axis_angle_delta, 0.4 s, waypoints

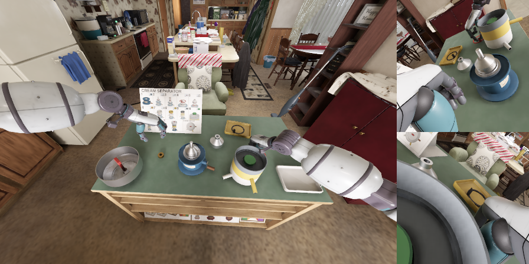R 664 -324 815, 0 0 -100, 98 20 0, 2, tips 21 40 153, 24 72 155, 9 54 82. L 654 228 963, 0 0 -100, -38 92 0, 60, tips 21 -18 153, 30 -98 154, 6 -98 155. Base. Head 0 45. Camera 190 0 1459, 71 0 -71, 0 -100 0

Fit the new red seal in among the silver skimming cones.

right position: 0.5 -0.1 1.0; rotation: 0.05 -1.00 0.06 0.3; gripper: 0.1; thumb: 0.1 0.8 -0.2; index: 0.1 -0.8 -0.3; middle: 0.0 0.1 -0.3
left position: 0.0 0.0 0.0; thumb: 0.0 0.0 0.0; index: 0.0 0.0 0.0; middle: 0.0 -0.1 0.0
base: 0.0 0.0 0.0
